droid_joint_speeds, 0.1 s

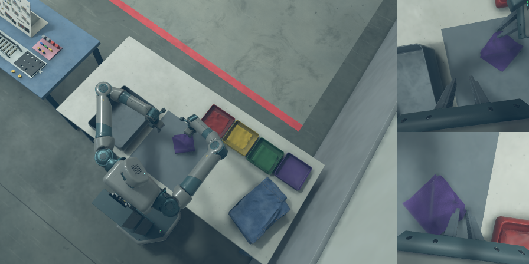R joints 96 7 -123 83 105 -60 -19, 610 2 814, -6 0 -100, 100 -2 -6, 20. L joints 95 46 -98 130 90 -84 82, 463 200 947, 0 0 -100, -3 -100 0, 40. Torso joints 702. Base. Camera -34 -400 2976, 30 16 -94, 58 -81 5

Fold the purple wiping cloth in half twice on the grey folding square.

[0.00, 0.00, 0.00, 0.00, 0.00, 0.00, 0.00, 0.84, 0.00, 0.00, 0.00, 0.00, 0.00, 0.00, 0.00, 0.69, 0.000, 0.000, 0.000, 0.00]
